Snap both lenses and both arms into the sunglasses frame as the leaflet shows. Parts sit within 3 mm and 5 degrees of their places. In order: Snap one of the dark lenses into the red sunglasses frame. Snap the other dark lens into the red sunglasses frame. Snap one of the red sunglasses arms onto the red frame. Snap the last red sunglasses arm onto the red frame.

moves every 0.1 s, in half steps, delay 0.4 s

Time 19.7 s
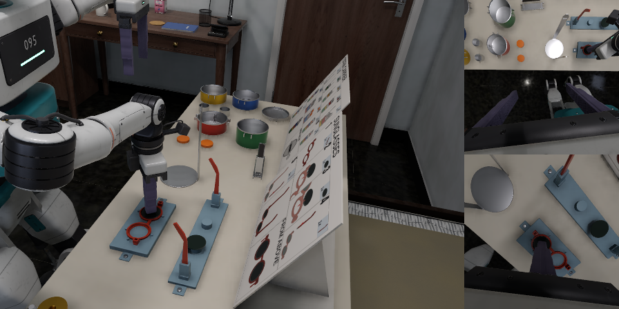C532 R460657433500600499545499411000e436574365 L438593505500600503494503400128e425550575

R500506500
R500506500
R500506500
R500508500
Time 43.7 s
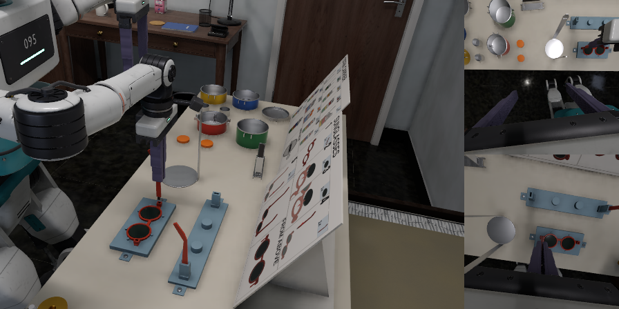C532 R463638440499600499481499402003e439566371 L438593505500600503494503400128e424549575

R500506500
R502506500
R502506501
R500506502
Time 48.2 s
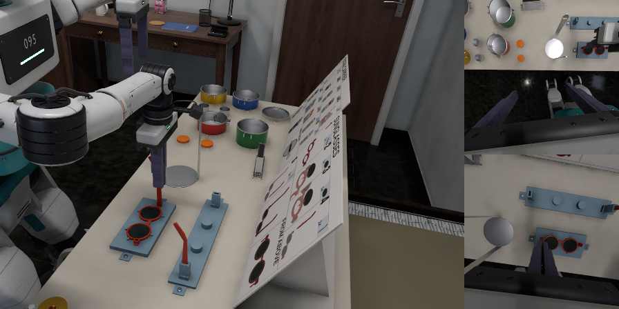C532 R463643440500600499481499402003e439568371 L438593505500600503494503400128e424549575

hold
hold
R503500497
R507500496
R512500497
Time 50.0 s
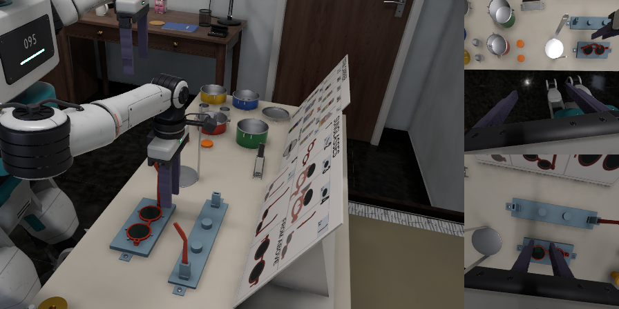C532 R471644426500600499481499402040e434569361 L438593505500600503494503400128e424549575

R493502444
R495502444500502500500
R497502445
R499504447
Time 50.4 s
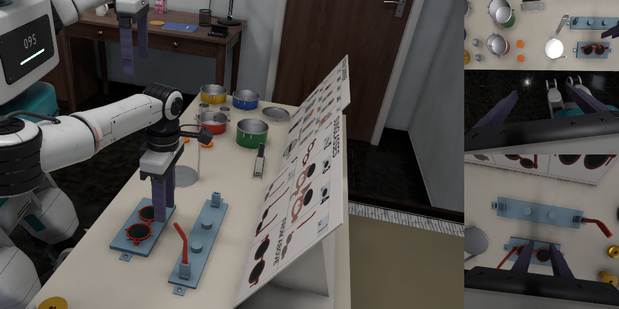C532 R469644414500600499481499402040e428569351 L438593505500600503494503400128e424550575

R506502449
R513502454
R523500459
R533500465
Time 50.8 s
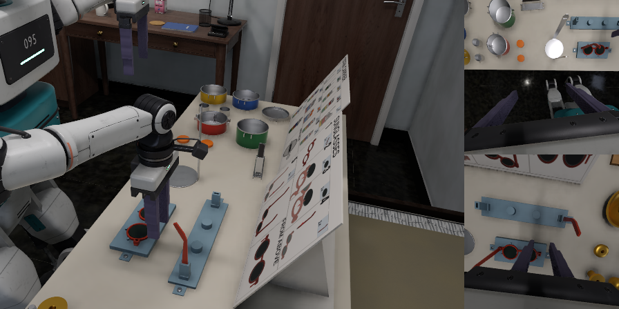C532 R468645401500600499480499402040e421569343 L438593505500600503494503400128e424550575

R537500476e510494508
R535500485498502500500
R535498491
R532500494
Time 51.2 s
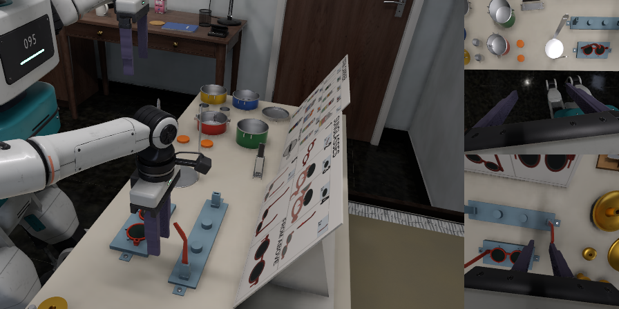C532 R472645392500600499480499402040e419570341 L438593505500600503494503400128e424549575

R525500494
R519500495
R514500497
R510500498
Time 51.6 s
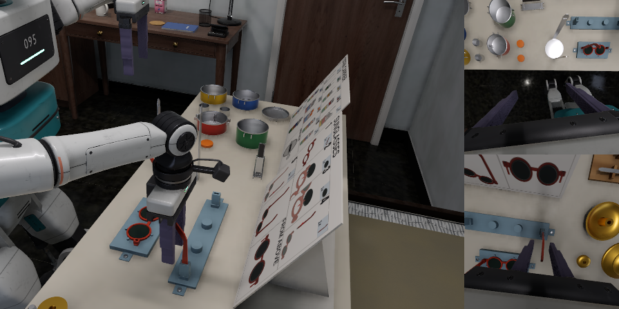C532 R479645389499600499480499402040e422569344 L438593505500600503494503400128e424549575

hold
hold
hold
R500500500500500500460
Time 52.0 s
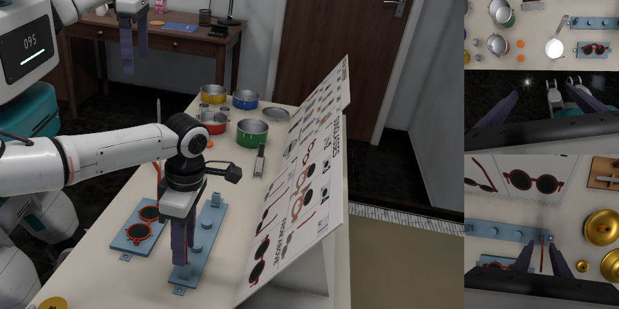C532 R483645388499600499480498402040e423569346 L438593505500600503494503400128e425549575

hold
hold
hold
hold
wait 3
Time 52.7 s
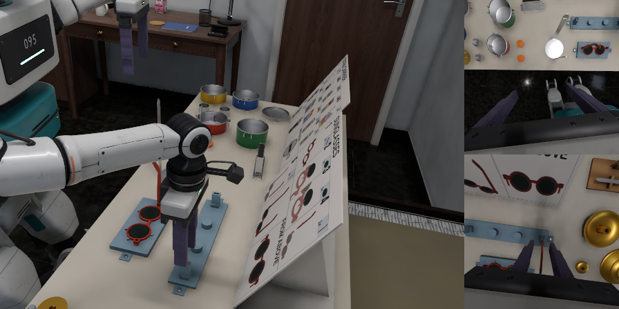C532 R484645388499600499480498402030e423569346 L438593505500600503494503400128e425549575

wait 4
R500498500
R502494500
R502490500
R502486500
R502482500
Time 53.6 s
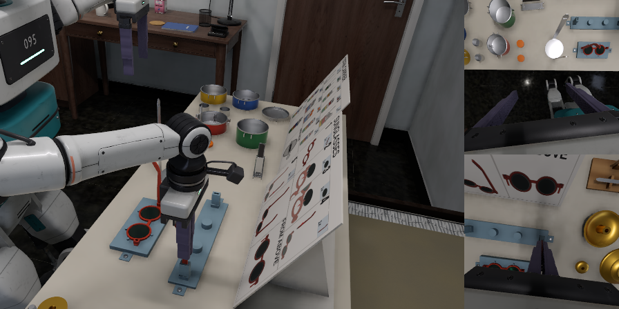C532 R484645388499600498480498402003e423569346 L438593505500600503494503400128e424549575

R501478498
R500472498
R500468500
R500468500
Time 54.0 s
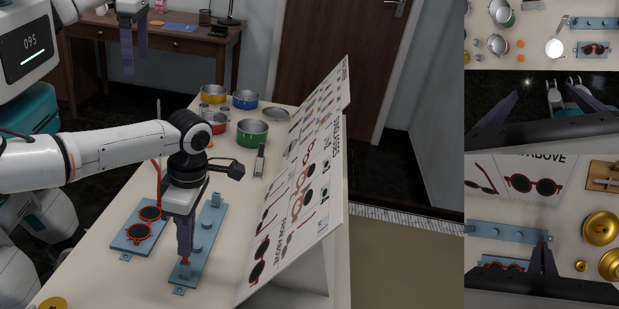C532 R484642388499600499480498402003e424568346 L438593505500600503494503400128e424549575

R498468500
R489470507
R479476515
R472484519
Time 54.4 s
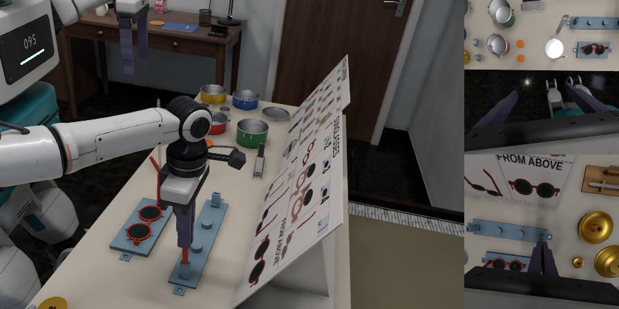C532 R484635387500600499480499402003e423565345 L438593505500600503494503400128e424549575

R466488523
R463492525500498502500
R463496525
R463498525
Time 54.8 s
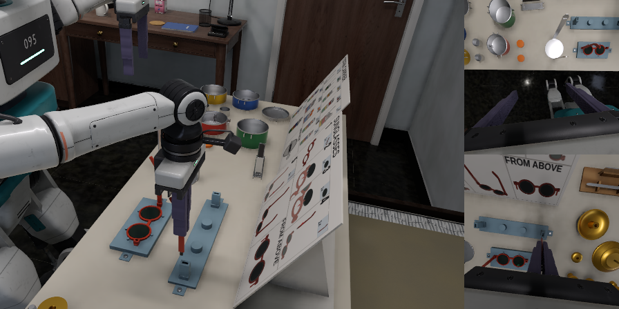C532 R480630390500600498480498402003e422563344 L438593505500600503494503400128e425549575

R465500525e495494495
R465502525e498492499
R465504525
R467506525
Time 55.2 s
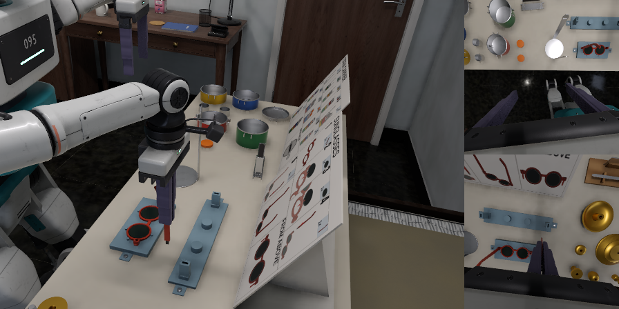C532 R472629396499600498480498402003e421563343 L438593505500600503494503400128e425550575

R469508524
R470512522
R474514519
R477516516
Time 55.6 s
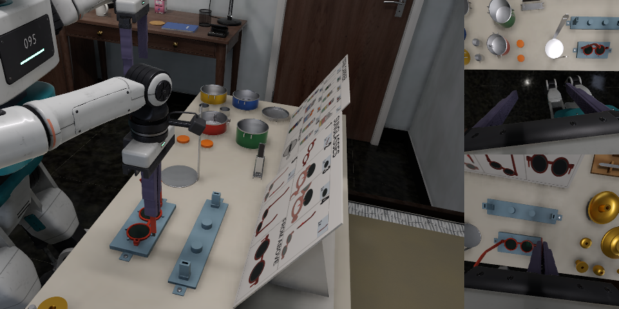C532 R464630401499600498480498402003e420562343 L438593505500600503494503400128e424549575

R479518515
R482520513
R487518507
R493516504
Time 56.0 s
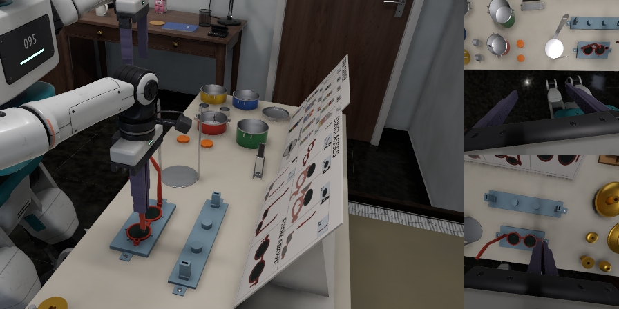C532 R459632405499600498480498402003e420563343 L438593505500600503494503400128e424549575

R497516503
R499512502
R499506502
hold
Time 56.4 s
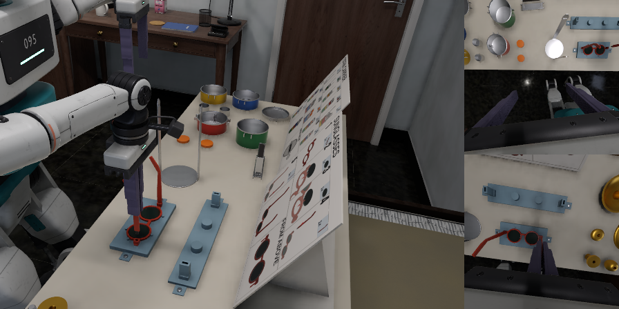C532 R456636407499600498480498402003e421565343 L438593505500600503494503400128e424549575

hold
hold
hold
hold
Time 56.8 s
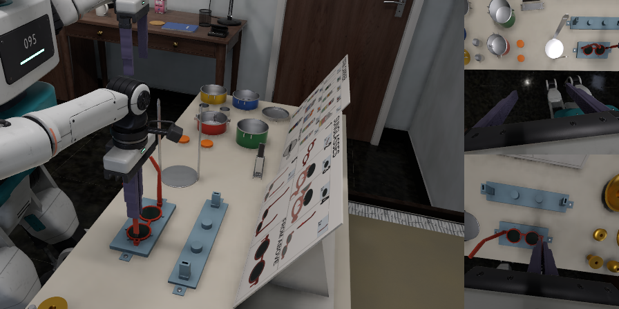C532 R455638408499600498480498402003e421566343 L438593505500600503494503400128e424549575

R500502498
hold
R500502498
R500502500
R500504500
R500504500
R500504500
R500506500
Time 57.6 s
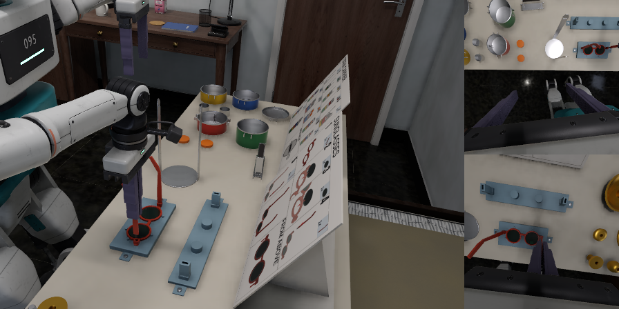C532 R455639407499600499480498402003e421566343 L438593505500600503494503400128e424549575

R500506500
R500506500
R500506500
R500506500
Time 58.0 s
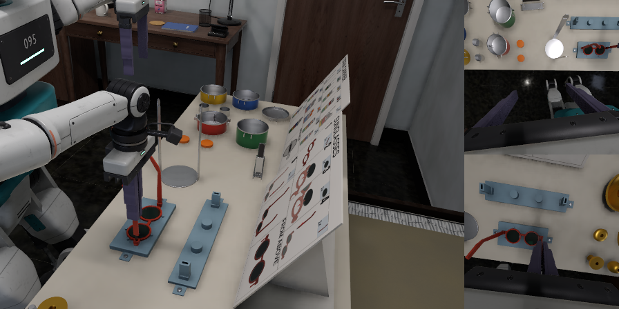C532 R455639407499600498480498402003e421566343 L438593505500600503494503400128e424549575

R500506500
R500506500
R500506500
R502504500
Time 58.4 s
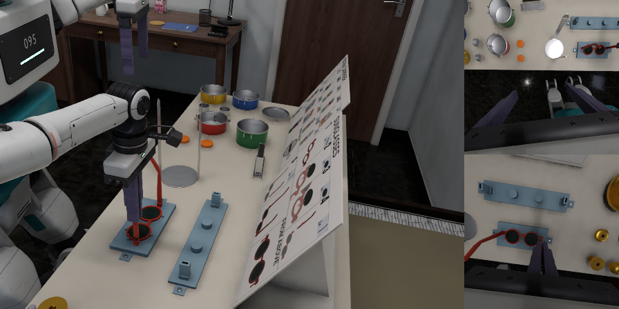C532 R455641407499600498480498402003e421567343 L438593505500600503494503400128e424549575

R502504500
R500504500
R500504500500500498500
R500506500
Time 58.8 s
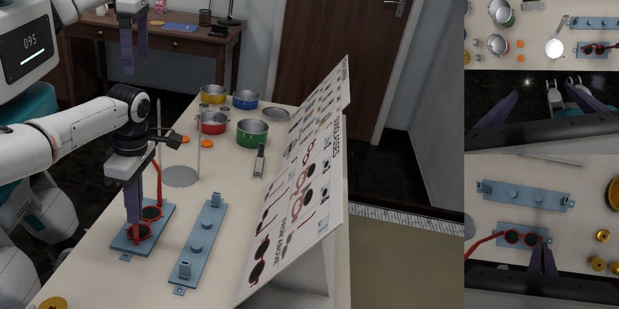C532 R455642407499600499480498402003e421567343 L438593505500600503494503400128e424549575

hold
R502500500
hold
hold
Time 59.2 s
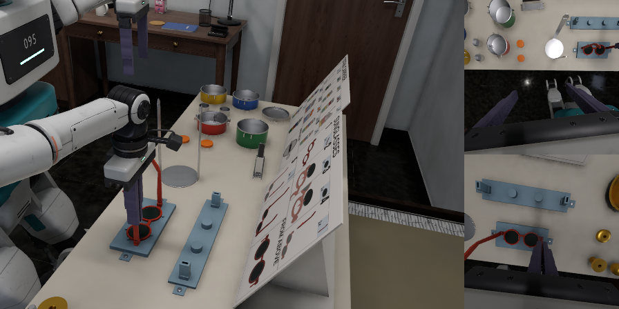C532 R455643407499600498480498402003e421568343 L438593505500600503494503400128e424549575

hold
hold
hold
hold
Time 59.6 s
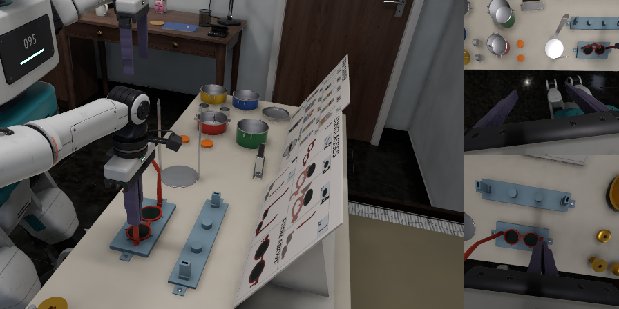C532 R455643407499600499481499402003e421568343 L438593505500600503494503400128e424549575

R501502498
hold
R501504498
R500506498
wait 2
R502504500
R502502500
R502500500
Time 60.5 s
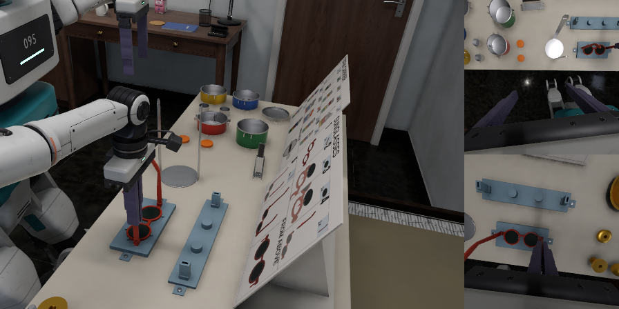C532 R455643407499600499481499402003e421568343 L438593505500600503494503400128e424549575

R500498500
R500496500
R500494500
hold
hold
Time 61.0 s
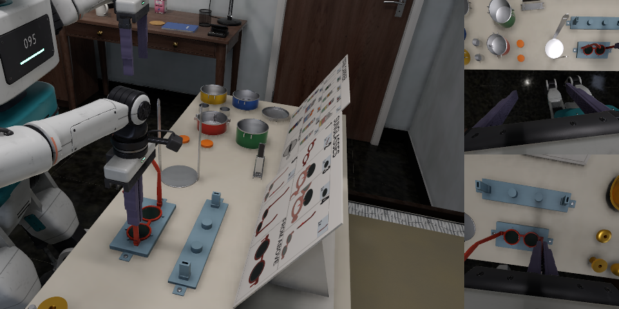C532 R455643407499600499481499402003e421568343 L438593505500600503494503400128e424549575

hold
R502502500
hold
R500504498
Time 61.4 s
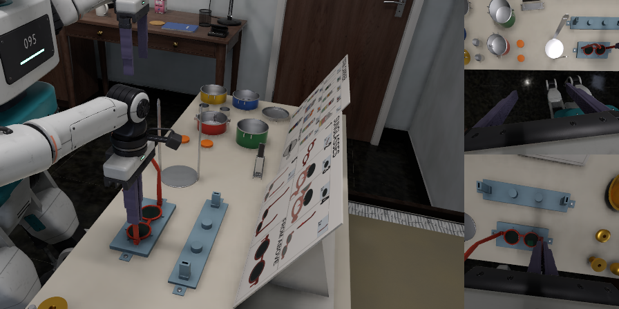C532 R455642407499600498480498402003e421568343 L438593505500600503494503400128e424549575

R500504498500500500540
R500504498500500500540
R500502498500500500540
R500500500500500498540
R500500500500500500536
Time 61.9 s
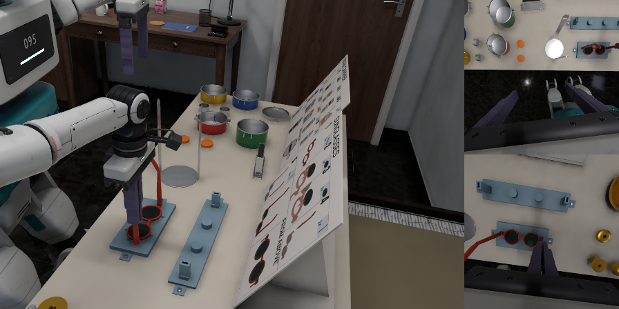C532 R455642407499600499481499402003e421568343 L438593505500600503494503400128e424549575

R500500500
hold
hold
hold
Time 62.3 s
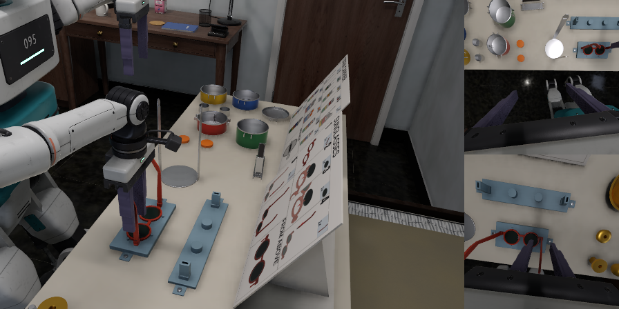C532 R455643407499600499481499402061e420568343 L438593505500600503494503400128e424549575

hold
R500496502
R500490502
R500482500
R500476500
R500468500
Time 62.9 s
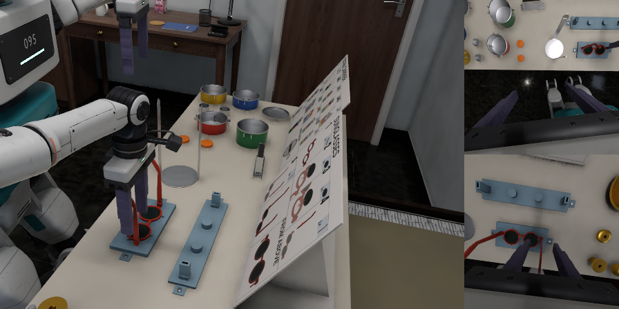C532 R455643407499600499481499402060e421568343 L438593505500600503494503400128e424549575

R500462500500500500540
R500456498500500500540
R497454497498500500540
R498450499500500500540
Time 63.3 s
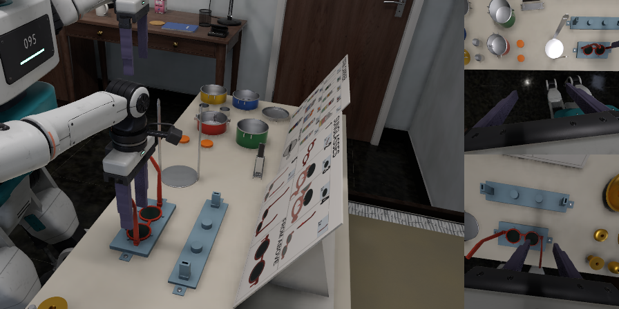C532 R455638407499600499481499402060e420567343 L438593505500600503494503400128e424549575

R495446497500500500540
R494444493
R491444490
R487446482e483474490
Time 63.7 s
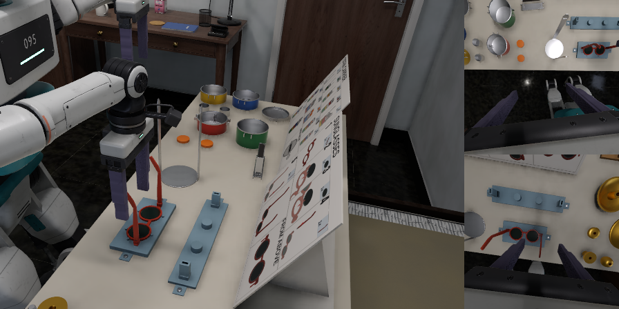C532 R455627407500600499481499402104e420562342 L438593505500600503494503400128e424549575

R482450478e478474487
R477458475
R474468471
R474478469
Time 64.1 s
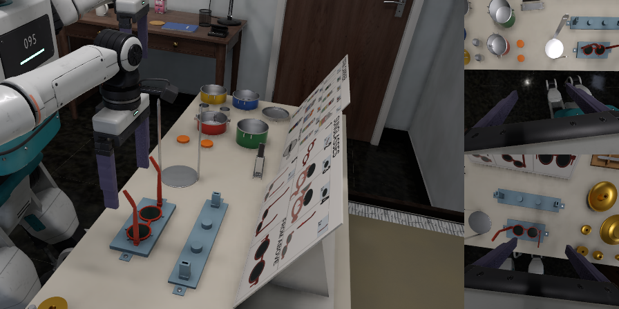C532 R453616405500600499480499402128e418558342 L438593505500600503494503400128e424549575

R474484471
R479490474
R482496478
R488498484
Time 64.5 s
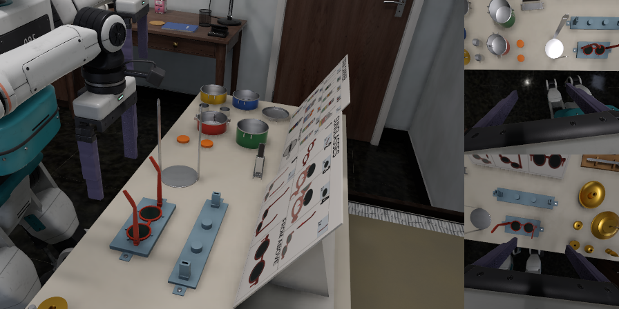C532 R448608399500600499481499402128e412554338 L438593505500600503494503400128e424549575

R492498492
hold
hold
hold
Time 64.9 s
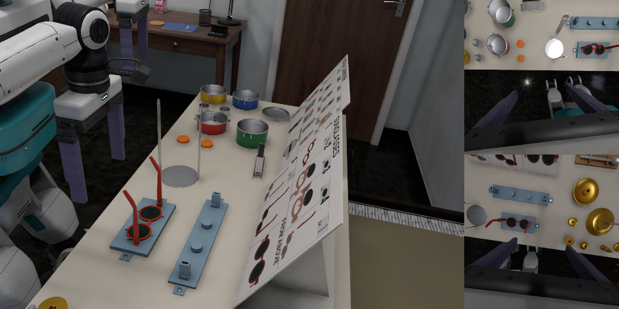C532 R444606394500600499481499402128e406555333 L438593505500600503494503400128e424549575

hold
hold
hold
hold
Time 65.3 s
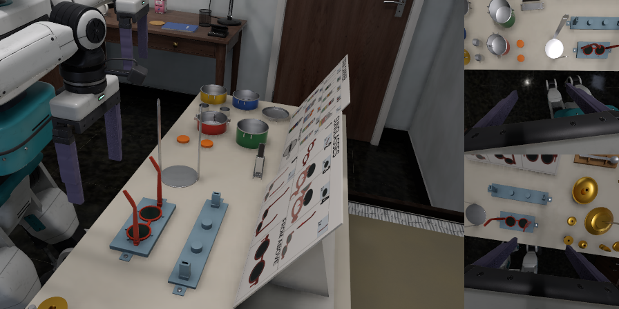C532 R443606393500600499481499402128e405555333 L438593505500600503494503400128e424549575

hold
hold
hold
hold
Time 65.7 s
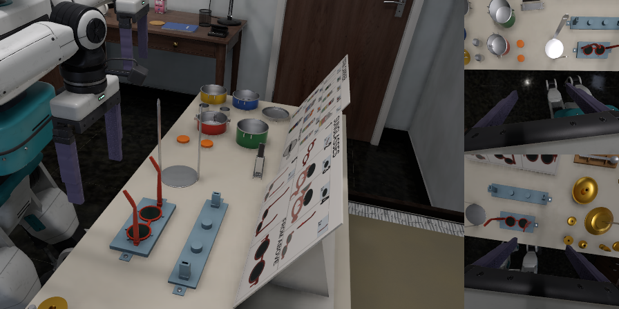C532 R443606393499600499480499402128e405555333 L438593505500600503494503400128e424549575

hold
hold
hold
hold
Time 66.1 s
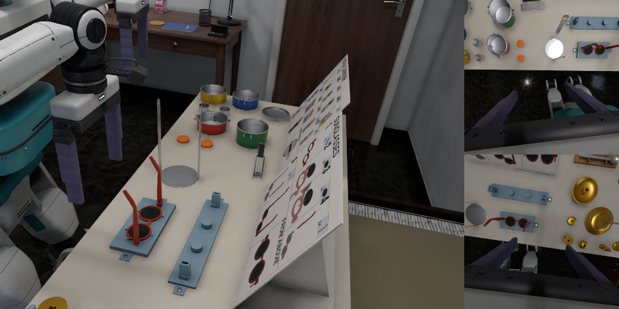C532 R443606393499600499480499402128e405555333 L438593505500600503494503400128e424549575

done
